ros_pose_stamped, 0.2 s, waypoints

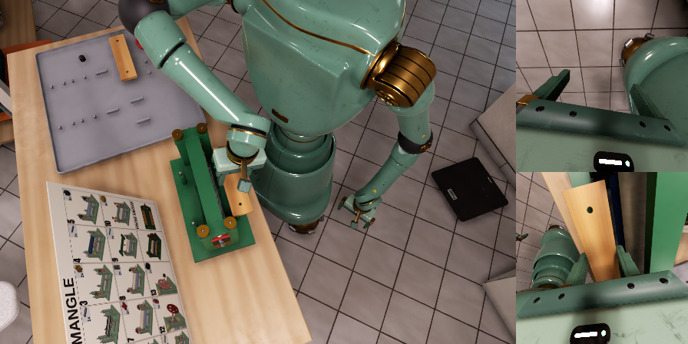R 414 50 972, 17 -12 -98, 82 -53 21, 50. L 75 344 423, 1 1 -100, 0 -100 -1, 110. Base. Camera 645 316 1765, -32 -26 -91, -64 77 1
right_pose: {position: {x: 0.4136, y: 0.0500, z: 0.9716}, orientation: {x: 0.873, y: 0.476, z: 0.047, w: 0.095}}
right_gripper: {position: 0.0498}
left_pose: {position: {x: 0.0749, y: 0.3437, z: 0.4230}, orientation: {x: -1.000, y: 0.000, z: -0.005, w: 0.003}}
left_gripper: {position: 0.1100}
base: {forward: 0.0000, left: 0.0000, turn_left: 0.000}

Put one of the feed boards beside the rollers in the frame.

right_pose: {position: {x: 0.4168, y: 0.0479, z: 0.9652}, orientation: {x: 0.874, y: 0.475, z: 0.049, w: 0.092}}
right_gripper: {position: 0.0434}
left_pose: {position: {x: 0.0748, y: 0.3435, z: 0.4231}, orientation: {x: -1.000, y: 0.000, z: -0.005, w: 0.003}}
base: {forward: -0.0001, left: 0.0001, turn_left: 0.000}
